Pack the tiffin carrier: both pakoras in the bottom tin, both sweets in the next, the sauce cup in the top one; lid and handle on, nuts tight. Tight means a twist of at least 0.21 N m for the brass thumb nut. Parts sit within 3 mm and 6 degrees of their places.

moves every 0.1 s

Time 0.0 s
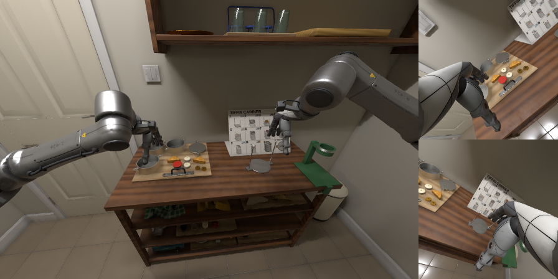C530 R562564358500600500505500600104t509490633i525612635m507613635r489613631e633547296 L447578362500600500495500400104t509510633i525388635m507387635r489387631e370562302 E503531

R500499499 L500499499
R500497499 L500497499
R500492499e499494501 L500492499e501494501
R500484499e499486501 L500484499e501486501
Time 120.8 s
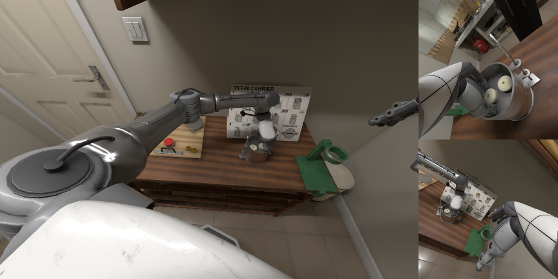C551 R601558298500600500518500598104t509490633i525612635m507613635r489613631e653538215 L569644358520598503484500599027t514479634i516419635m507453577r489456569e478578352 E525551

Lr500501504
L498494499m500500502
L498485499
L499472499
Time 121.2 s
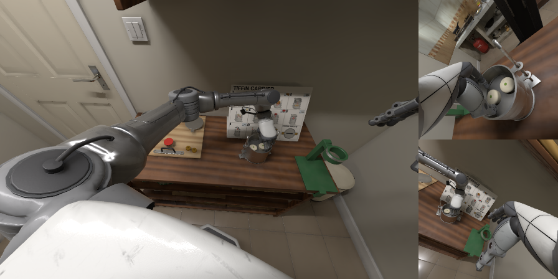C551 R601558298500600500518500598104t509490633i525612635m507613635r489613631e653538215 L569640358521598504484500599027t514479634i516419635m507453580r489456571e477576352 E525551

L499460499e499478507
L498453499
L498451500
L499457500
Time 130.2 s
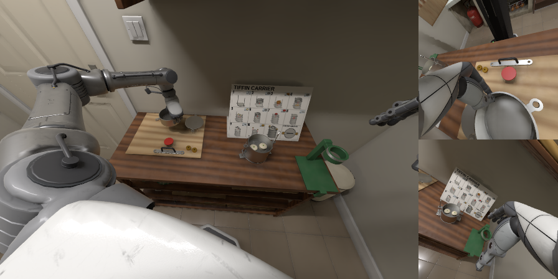C551 R601557298500600500518500598104t509490633i525612635m507613635r489613631e653538215 L455634391486597521447475581000t517458634i518445635m507453569r489455561e394554342 E525551

L554480475499506499500t503473488r500499499
L555481475500505499500t503473488m500499499r499499499
L554481475500505500500t503473487e525501515
L553482474500506500500t503473487e528499516
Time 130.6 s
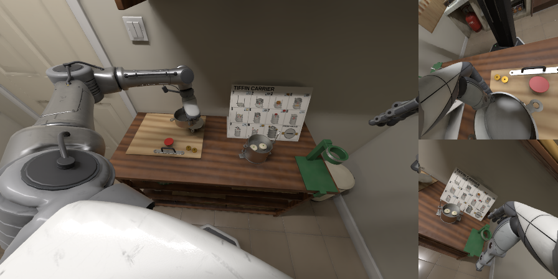C551 R601558298500600500518500598104t509490633i525612635m507613635r489613631e653538215 L478627381488597522454475585000t517458634i518445635m507451568r488454560e402555347 E525551

L554481475500506500500t503473487
L554482475499506499500t503473488
L554481475499506499500t503473488
L553481475500505500500t503473488
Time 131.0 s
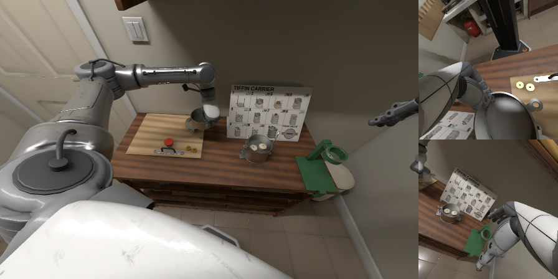C551 R601558298500600500518500598104t509490633i525612635m507613635r489613631e653538215 L498620372490597522461476589000t517458634i518445635m507451568r488454560e416555354 E525551

L553481475501505500500t503473488e543500514
L553481475500506499500t503472488e548497513
L553481475500506499500t503472488e551496511
L553482475500506500500t503472488e551498508
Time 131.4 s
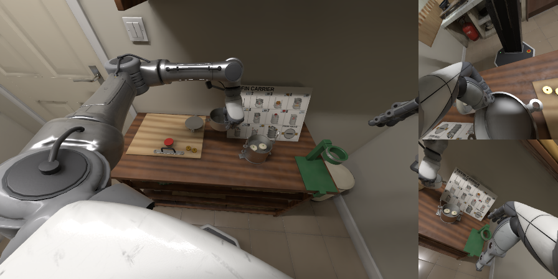C551 R601558298500600500518500598104t509490633i525612635m507613635r489613631e653538215 L524612361492597523469476592000t517458634i518445635m507451568r488454560e435554360 E525551

L553484475500506500500t503472487e553499505
L554487475500506499500t503472487e556499502
L554491475500506499500t503472487e556497499
L554495474501506499500t503472487
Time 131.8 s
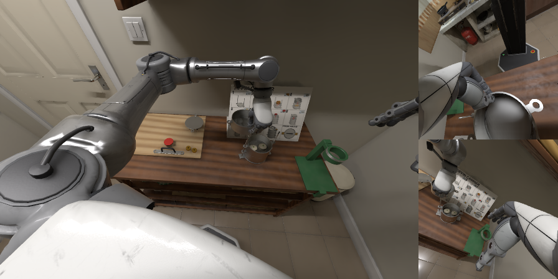C551 R601558298500600500518500598104t509490633i525612635m507613635r489613631e653538215 L547607351493597523478476594000t517458634i518445635m507451568r488454560e459552361 E525551

L554498474501505499500t503472487
L547507477500505499500t503472487
L534520483500504499500t503472487
L519526490501502499500t503472487
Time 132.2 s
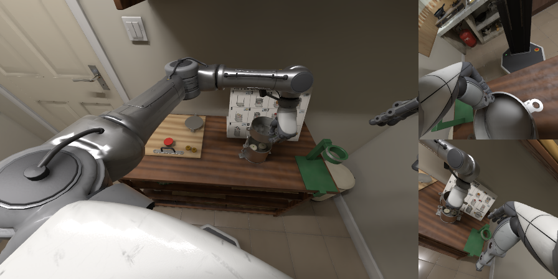C551 R601558298500600500518500598104t509490633i525612635m507613635r489613631e652538216 L564611343494597523483476596000t517458634i518445635m507451568r488454560e479555357 E525551

L506523496501501499500t503472487
L499515499t503472487
L498506500t503472487
Lt503472487i505524488
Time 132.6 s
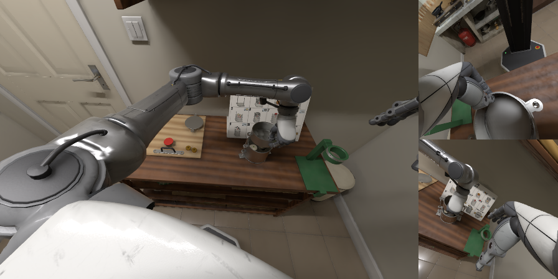C551 R601558298500600500518500598104t509490633i525612635m507613635r489613631e653538215 L566618342495597524484476596000t517458634i518445635m507451568r488454560e482559355 E525551

Lt503472487
Lt503472487
Lt503472487
Lt503472487
Lt503472487
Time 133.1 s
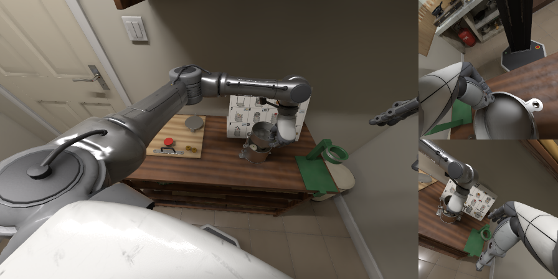C551 R601558298500600500518500598104t509490633i525612635m507613635r489613631e653538215 L566618342495597524484476596000t517458634i518445635m507451568r488454560e481559355 E525551

Lt503472487
Lt503472487
Lt503472487
L497499500t503472487
Lt503472487
Lt503472487
Lt503472487
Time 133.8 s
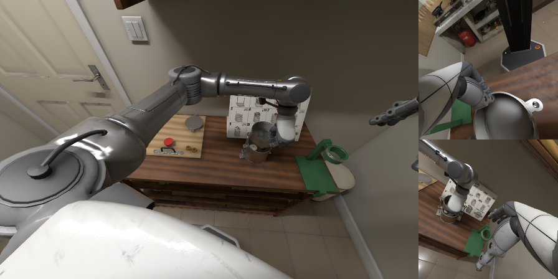C551 R601558298500600500518500598104t509490633i525612635m507613635r489613631e653538215 L566618342495597524484476596000t517458634i518445635m507451568r488454560e481559356 E525551

Lt503472487
L499499499501500500500t503472487
L498502498502500500500t503472487
L498506498503500500500t503472487
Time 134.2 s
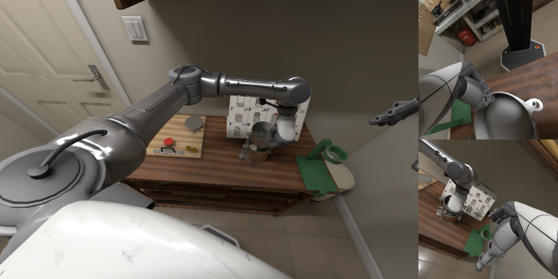C551 R601558298500600500518500598104t509490633i525612635m507613635r489613631e653538215 L566618342495597525484475595000t517458634i518445635m507451568r488454560e481560356 E525551

L498509499t503472487
L498509499t503472487
L498508499t503472487
L499506500t503472487
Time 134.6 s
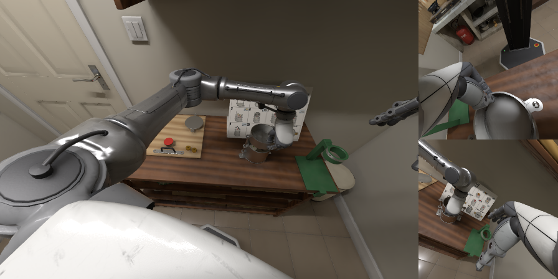C551 R601558298500600500518500598104t509490633i525612635m507613635r489613631e653538215 L566623342495596526484473595000t517458634i518445635m507451568r488454560e481562355 E525551

L499503500t503472487
Lt503472487
Lt503472487
Lt503472487
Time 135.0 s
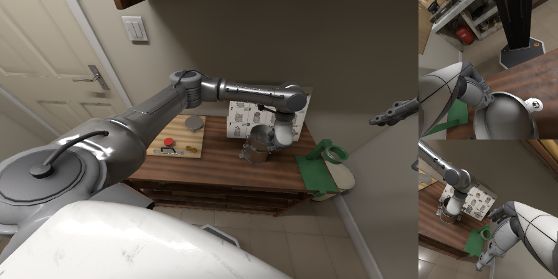C551 R601558298500600500518500598104t509490633i525612635m507613635r489613631e653538215 L566624342495596526484473595000t517458634i518445635m507451568r488454560e481562355 E525551

Lt503472487
Lt503472487
Lt503472487
Lt503472487
L499499499t503472487
L498504499501501500500t503472487e501499499
L498508499t503472487
L498510499t503472487
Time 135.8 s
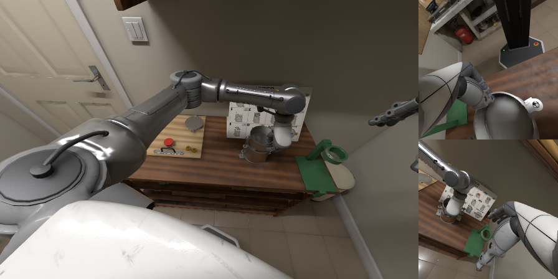C551 R601558298500600500518500598104t509490633i525612635m507613635r489613631e653538215 L566626342495596527485473595000t517458634i518445635m507451568r488454560e481563355 E525551

L499510499t503472487
L499508500500500499500t503472487
L499506500t503472486
Lt503472486
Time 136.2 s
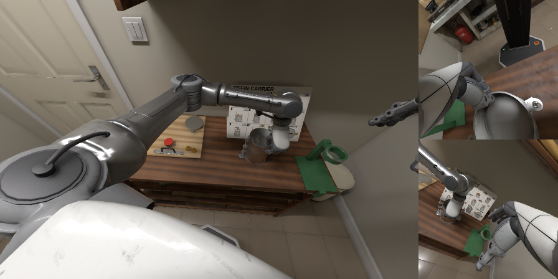C551 R601558298500600500518500598104t509490633i525612635m507613635r489613631e653538215 L566630342496596526485473595000t517458634i518445635m507451568r488454560e481566354 E525551

L498501499t503472487
Lt503472487
Lt503472487
Lt503472487
Lt503472487
Lt503472487
Lt503472487
Lt503472487
L499499500t503472487
Lt503472487
Lt503471487
Lt503472487
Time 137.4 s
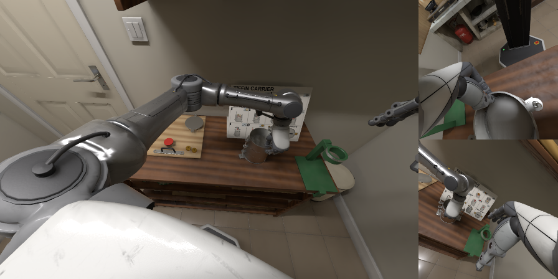C551 R601558298500600500518500598104t509490633i525612635m507613635r489613631e653538215 L566630342496596526485473595000t517458634i518445635m507451568r488454560e481566355 E525551

Lt503472487
Lt503471487
Lt503471487
Lt503471487
Lt502475489i504520490
Lt501489497i502509497
L498501499t500501500i500499500
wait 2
Lt500500499i500499500
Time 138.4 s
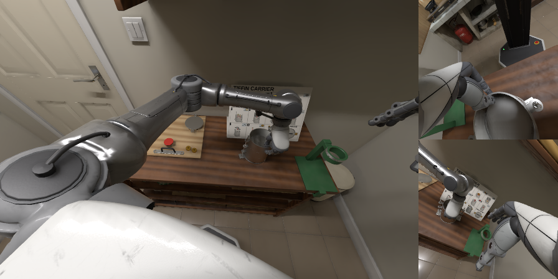C551 R601558298500600500518500598104t509490633i525612635m507613635r489613631e653538215 L566630342496596527485473595000t517461634i518444635m507451568r488454560e481566355 E525551

Lt500501500i500498500
Lt499505500i499492500m500500502r500501502
Lt499510500i498486500m500501505r500501506
Lt498510500i498486500m500503506r501503507
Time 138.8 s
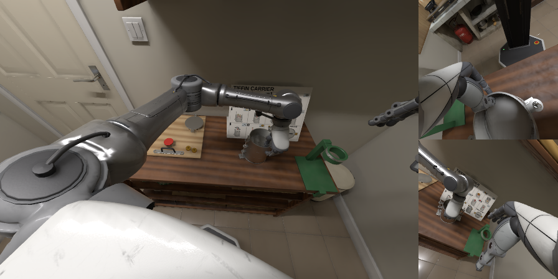C551 R601558298500600500518500598104t509490633i525612635m507613635r489613631e653538215 L566630342496596527485473595002t516464634i518439635m507451569r488454561e481566354 E525551

Lt499506500i499492500m500500505r501502507
Lm500499505r501501505
Lm500499504
Lr500500502
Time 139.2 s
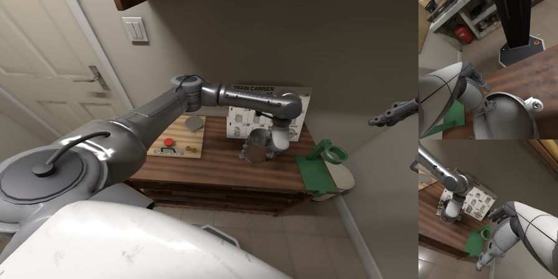C551 R601558298500600500518500598104t509490633i525612635m507613635r489613631e653538215 L566630342496596527485473595015t515471634i516428635m507452576r490457570e481566354 E525551

Lm500500502
Lm500500502
hold
L499492500m500500502
L499483500
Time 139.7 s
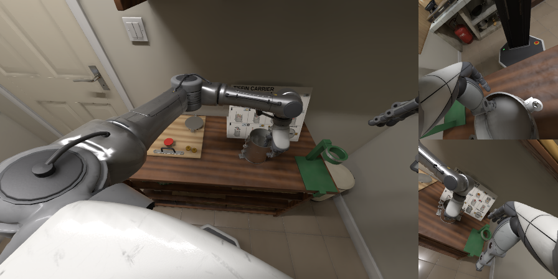C551 R601558298500600500518500598104t509490633i525612635m507613635r489613631e653538215 L566630342496596527485473595015t515471634i516428635m507453579r489457571e481565355 E525551

L495473500
L489469502499499500500
L472471507498495500500
L454478514497491499500
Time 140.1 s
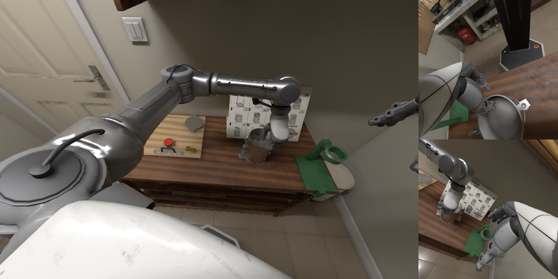C551 R601558298500600500518500598104t509490633i525612635m507613635r489613631e652538215 L558617344495597525480474595015t515471634i516428635m507453580r489457571e474560358 E525551

L441488517496489499500e437494512
L436496519495488499500
L436504518495488500500
L437510518496488500500
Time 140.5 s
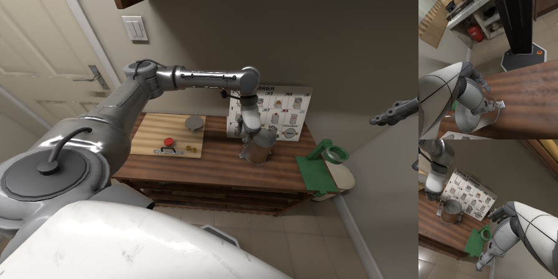C551 R601557298500600500518500598104t509490633i525612635m507613635r489613631e653538215 L533615351494598519464480591015t515471634i516428635m507453580r489457571e447558360 E525551

L436513518496488499500
L437513518496488499500e437499487
L436513518496488499500
L437513518496488499500
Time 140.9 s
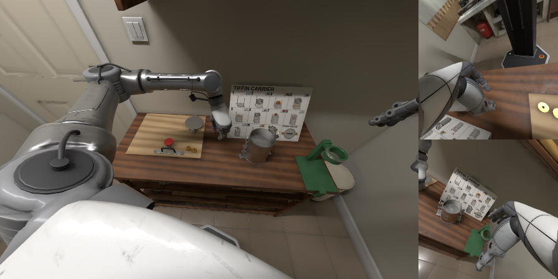C551 R601558298500600500518500598104t509490633i525612635m507613635r489613631e653538215 L506622359493599512448486584015t515471634i516428635m507453580r489457571e419558355 E525551

L437513518496488498500
L438512518497489498500
L438512517497489498500
L438513517497488498500e460488474
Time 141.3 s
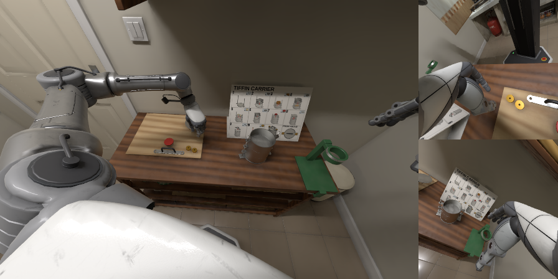C551 R601558298500600500518500598104t509490633i525612635m507613635r489613631e653538215 L480627366496600506434493575015t515471634i516428635m507453580r489457571e397556344 E525551

L438513517497488498500e467487476
L438512518497489498500
L441511517498489498500
L448510514498490498500
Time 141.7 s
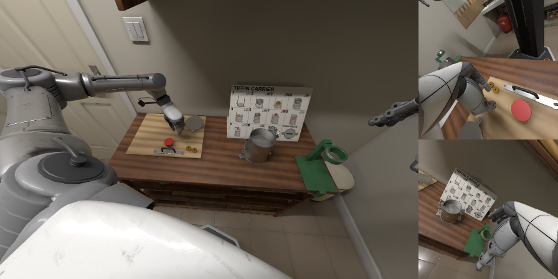C551 R601558298500600500518500598104t509490633i525612635m507613635r489613631e654538215 L458632373499600502423498564015t515471634i516428635m507453580r489457571e384551333 E525551

L460508510498492499500
L472505507499495499500
L486502503
L495500501
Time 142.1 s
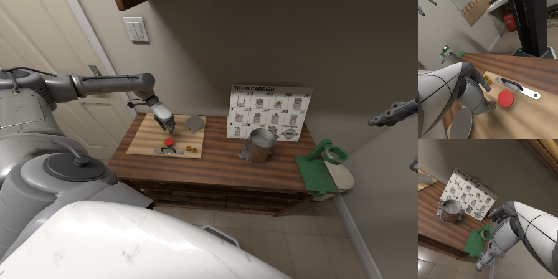C551 R601558298500600500518500598104t509490633i525612635m507613635r489613631e654538215 L445635376501600500418501558015t515471634i516428635m507453580r489457571e380550329 E525551

hold
hold
hold
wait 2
L501499498
